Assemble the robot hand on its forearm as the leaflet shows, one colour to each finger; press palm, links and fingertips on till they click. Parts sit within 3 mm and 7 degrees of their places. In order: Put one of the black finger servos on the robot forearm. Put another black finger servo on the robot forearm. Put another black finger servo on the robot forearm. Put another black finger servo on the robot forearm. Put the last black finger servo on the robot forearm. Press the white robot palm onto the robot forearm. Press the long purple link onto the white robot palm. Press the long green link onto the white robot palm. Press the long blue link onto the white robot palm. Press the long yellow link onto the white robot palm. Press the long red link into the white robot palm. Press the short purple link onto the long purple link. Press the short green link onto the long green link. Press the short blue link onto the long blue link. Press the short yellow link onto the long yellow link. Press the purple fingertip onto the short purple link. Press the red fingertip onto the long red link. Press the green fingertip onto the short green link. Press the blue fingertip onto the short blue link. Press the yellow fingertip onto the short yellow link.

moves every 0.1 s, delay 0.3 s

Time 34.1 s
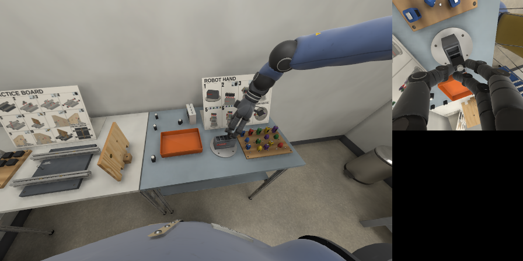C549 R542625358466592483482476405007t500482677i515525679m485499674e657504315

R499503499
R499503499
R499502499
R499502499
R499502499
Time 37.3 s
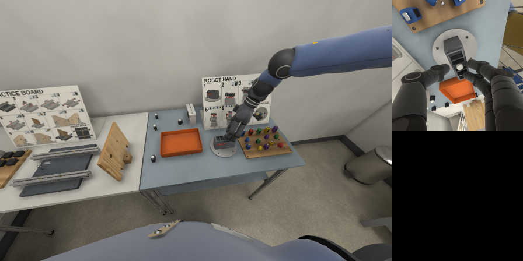C549 R542629358465593487481480404034t500471677i515528678m485526678e658505315

R449496507501497500500e463493532
R449499508e462499533
R449501509501498501500e463503531
R450503509e462505530
R451503510501499501500e462505528
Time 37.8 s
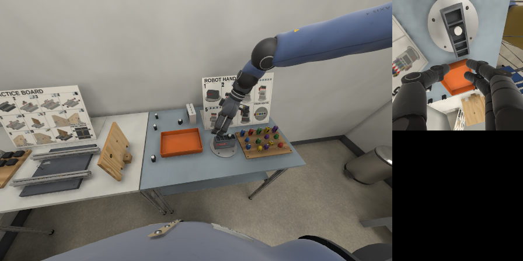C549 R521624361466593487484481403033t500471677i515528678m485526678e639501331

R450503511501498501500e460506527
R450505512e459508526
R450505513501499501500e459508524
R451505514501499501500e459509522
R452505515501498501500e458510520
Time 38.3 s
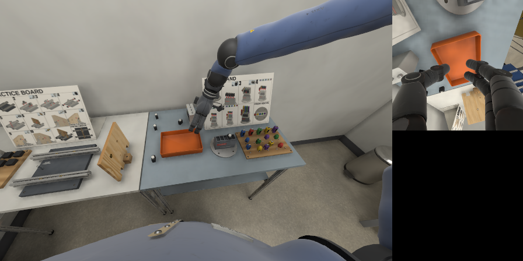C549 R496626366466593486488481402033t500471677i515528678m485526678e620502344

R452506515e458510518
R452506516502499501500
R452506518502498501500
R452507519
R454507519501499501500e455511511
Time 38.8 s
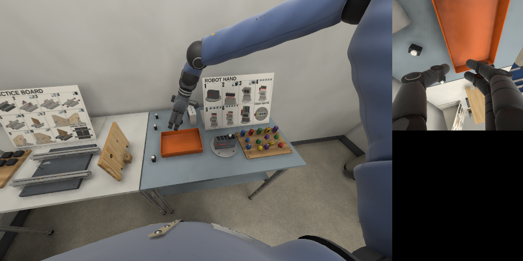C549 R467630375466593486491482402033t500471677i515528678m485526678e590506357

R458508518502498501500
R463508517502498501500
R474509512
R485507508
R493504504
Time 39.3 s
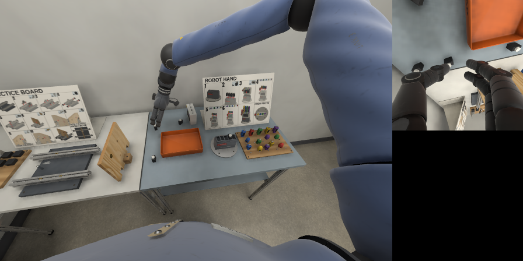C549 R442634386466593485496483402033t500471677i515528678m485526678e566512363

hold
R500499499501500500500
hold
hold
hold
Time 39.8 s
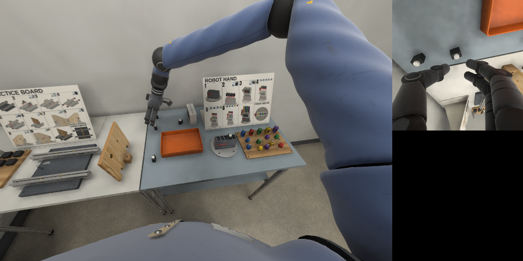C549 R436637389465593486496483401033t500471677i515528678m485526678e562515364

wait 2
R500505499500499500500
R501511498500498500500
R501515498500498501500
R500515499
R500513499501499500500
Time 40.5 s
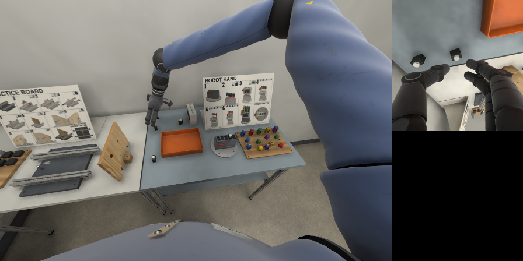C549 R437639389466593486498484401033t500471677i515528678m485526678e562516364

R499510499e495504501
R499506499e496503501
R499503499
hold
hold
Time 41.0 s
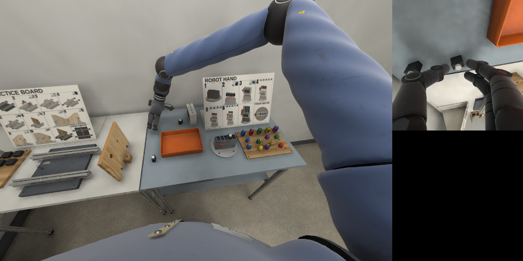C549 R437646389465593486499484401033t500471677i515528678m485526678e561519365

Rt500504500i500495500m500497501
Rt500505500m500496501
Rt500505500i500495500m500495500
Rt500505500i500495500m500494500
Rt500505500i500495500m500494500
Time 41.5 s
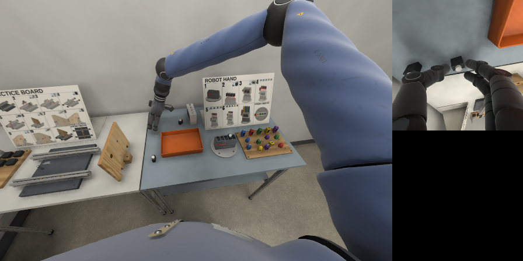C549 R437647389465593486499485401030t500473677i515525678m485525678e561520365

Rt500499500i500499500m500495500
Rt500499500m500494500
Rm500494499
Rm500494500
Rm500495500
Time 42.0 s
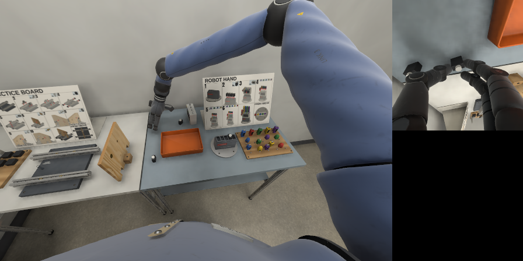C549 R437647389465593486499484401021t500476677i515522679m485517678e561520365

Rm500495500
Rt500502499i500498499m500499499
Rt500507498i500494498m500497498
Rt500512496i500490497m500494497
R499496499t500514495i500488496m500492497
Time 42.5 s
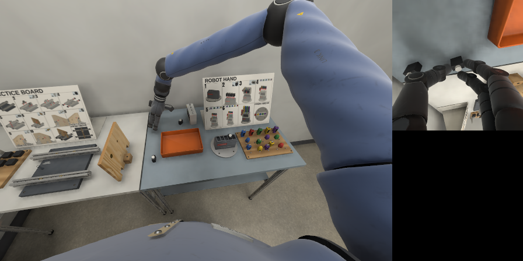C549 R437647389465593486499485401018t500476677i515522679m485509678e561520365

R499492499i500487496
R499486499i500486495m500496498
R499482499i500485495
R500481500
R500482500m500499500
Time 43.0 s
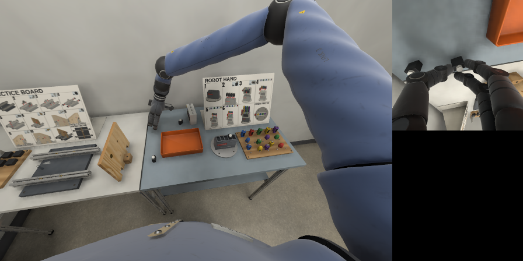C549 R437644389465593486499485401009t500480676i515523679m485502674e562518365

R499486499
R499491499
hold
hold
hold
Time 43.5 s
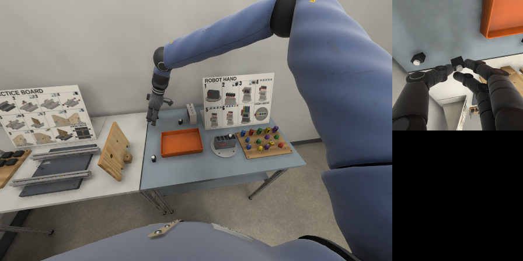C549 R437636389465593486499485401009t500480676i515523679m485500674e563514364

R506496497
R516494494499501500500
R530491490499502499500e528491495
R540489487499503499500e537488492
R546488485499503499500e545491491
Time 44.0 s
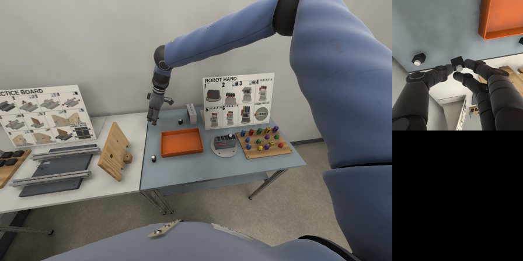C549 R441635388465593485499484401009t500480676i515523679m485500674e568513363

R550490484498502499500e548492489
R551490484498502499500e548491486
R550491484e548492484
R550491483499502499500e548493482
R550491483498502499500e547494480
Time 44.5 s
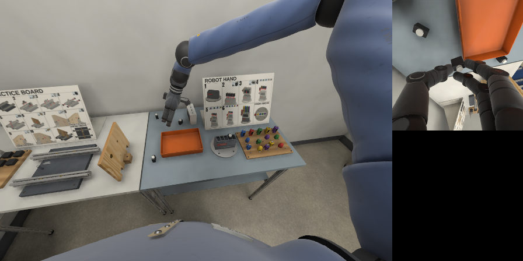C549 R463630381465593486494483402009t500480676i515523679m485500674e587507358

R550492483498501499500e546496479
R551494483498501499500e546495476
R551494483499502499500t500510497i500484494e545495474
R551494483499502499500e545497472
R551495483498502499500e544499470
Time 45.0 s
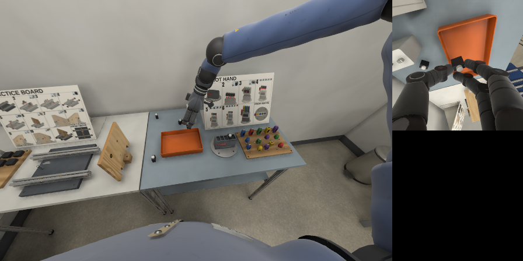C549 R495625371465593486490481402009t500480676i515523679m485500674e619502344

R550496483498502498500e543500469
R550498482498502498500e541502468
R548499483498502499500e539503467
R539502486499502499500
R529503490499502499500
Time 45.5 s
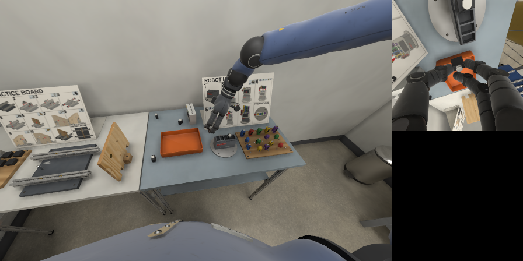C549 R523623362465593486485479403009t500480676i515522678m485500674e644501327

R518505494
R509505496
R502503498
R499500499500500499500
hold
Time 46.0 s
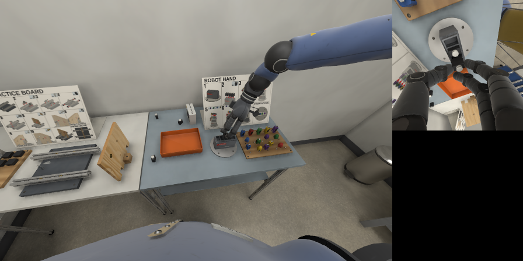C549 R537625357465592485482478404009t500480676i515522678m485500674e655504318

hold
hold
hold
R499498500
hold
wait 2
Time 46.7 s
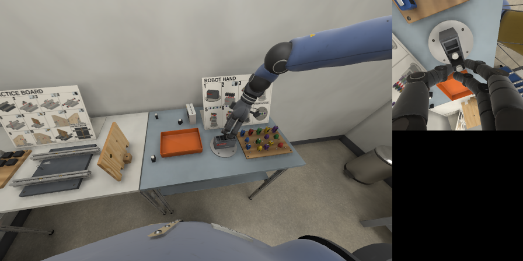C549 R538626357466593485482478404009t500480676i515522678m485500674e655504317

R498499498501500500500
R498499497503501501500
R498500498
R499502498
R499503499501500500500
R499502499
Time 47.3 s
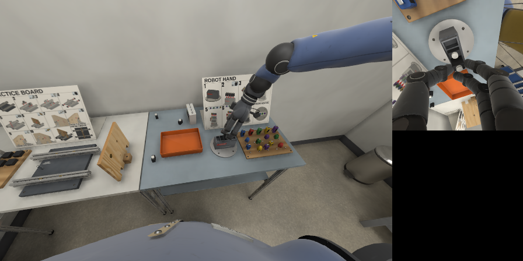C549 R538626357465593488481480404009t500480676i515522678m485500674e656504317

R499501499
R499501499
R499502499
R498503499
R499502499
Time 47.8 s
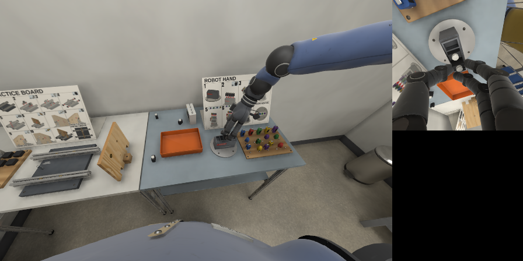C549 R538628357465593489481481404009t500480676i515522678m485500674e657506317

R499503499e501500500
R499503499
R498503499
R499504499
R499504499
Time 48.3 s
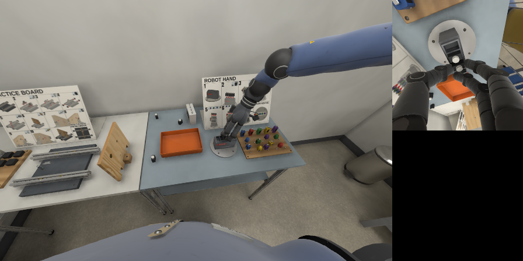C549 R538630357465593489481481404009t500480676i515522678m485500674e656506318

R498502499
R498501499
hold
hold
R499500499t500505498i500491497
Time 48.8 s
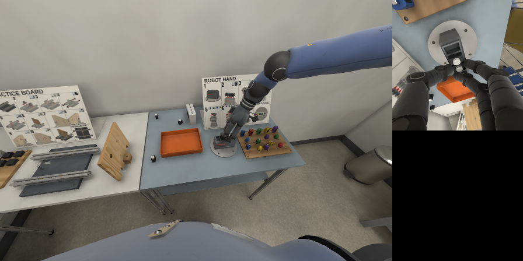C549 R538632357465593489481481404009t500480676i515523678m485500674e656507318

R499498499t500499500i500499500
Rt500498500i500501500m500502500
Rt500497500i500502500m500503500
Rt500497500i500504500m500505500
Rt500492500i500508500m500514502
Rt500492500m500521503
R499498499t500496500i500502499m500519503
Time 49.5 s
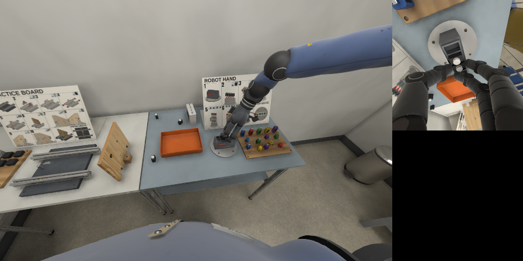C549 R538631357465593489481481404014t500477676i515525679m485502674e656507318

Ri500497499m500513502
Rt500501500
R497495498i500497500m500504501
R493489498
R483485496
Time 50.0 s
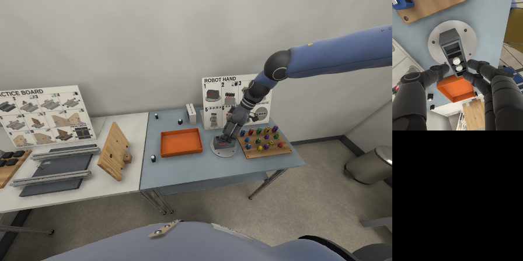C549 R538631357465593489481481404034t500471676i515529678m485524677e656507318

R469484493500499500500e482490513
R457487491e473490521
R449492490501499500500e468494527
R448497489e466497529
R448499488501499501500e464498528
